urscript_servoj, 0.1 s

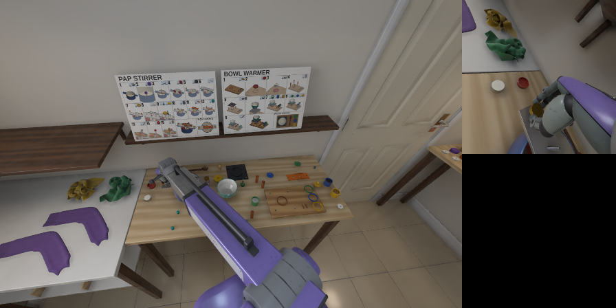R joints -15 81 133 2 -45 -3, 733 208 110, -2 0 -100, 96 29 -2, 20, tips 15 31 121, 24 66 123, 6 65 123, -8 30 72, -16 31 63. Torso joints 708. Base. Camera 31 136 892, 66 -31 -69, -43 -90 0
servoj([-0.2658, 1.4150, 0.133, 0.0385, -0.7851, -0.0481])
rq_move(200)
set_thumb([0.015, 0.031, 0.121])
set_index([0.024, 0.066, 0.123])
set_middle([0.006, 0.065, 0.123])
set_ring([-0.008, 0.030, 0.072])
set_little([-0.016, 0.031, 0.063])
set_torso([0.708])
set_base([0.000, 0.000, 0.0000])

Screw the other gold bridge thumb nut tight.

servoj([-0.3503, 1.4157, 0.137, -0.3771, -0.8800, 0.6578])
rq_move(242)
set_thumb([0.017, 0.042, 0.117])
set_index([0.023, 0.057, 0.121])
set_middle([0.006, 0.058, 0.119])
set_ring([-0.008, 0.029, 0.068])
set_little([-0.016, 0.030, 0.059])
set_base([0.000, 0.000, 0.0001])
